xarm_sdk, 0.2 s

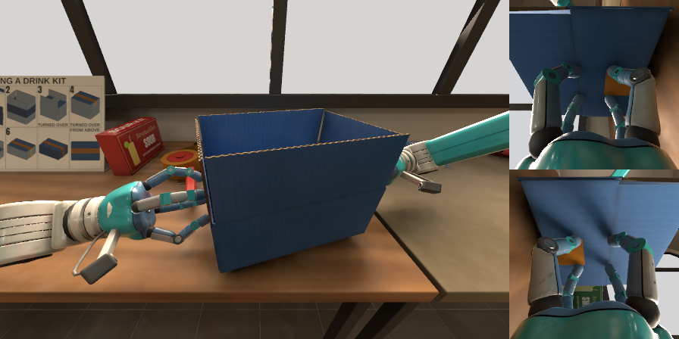R 399 -289 96, -3 100 0, 70 2 71, 54, tips 0 -34 123, 34 0 123, 0 34 123, -34 0 124. L 398 3 97, 4 -100 0, -70 -3 -71, 54, tips 0 34 123, 33 0 123, 0 -33 123, -34 0 123. Base. Head -16 30. Camera 164 -25 278, 83 -24 -50, -27 -96 0
right.set_servo_cartesian([399.4, -289.4, 96.2, 90.2, -44.6, -178.3])
right.set_gripper_position(365)
right.move_thumb(0.0, -33.7, 122.8)
right.move_index(33.9, 0.0, 123.3)
right.move_middle(0.0, 33.9, 123.4)
right.move_ring(-34.4, 0.0, 123.7)
left.set_servo_cartesian([397.7, 2.6, 97.3, -89.9, -44.9, -177.7])
left.set_gripper_position(361)
left.move_thumb(0.0, 33.9, 123.2)
left.move_index(33.3, 0.0, 122.9)
left.move_middle(0.0, -33.1, 123.2)
left.move_ring(-34.2, 0.0, 122.6)
base.move(0.0, 0.0, 0.0)
head.move(-15.9, 30.0)

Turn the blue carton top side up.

right.set_servo_cartesian([398.9, -282.9, 90.4, 90.0, -44.6, -178.0])
right.set_gripper_position(383)
right.move_index(39.0, 0.0, 124.8)
right.move_middle(0.0, 36.2, 124.1)
right.move_ring(-38.2, 0.0, 124.3)
left.set_servo_cartesian([395.8, -2.9, 91.5, -90.2, -44.9, -177.8])
left.set_gripper_position(379)
left.move_thumb(0.0, 34.1, 123.1)
left.move_index(36.3, 0.0, 123.9)
left.move_middle(0.0, -35.9, 124.2)
left.move_ring(-34.1, 0.0, 123.6)
base.move(0.2, 0.0, 0.0)
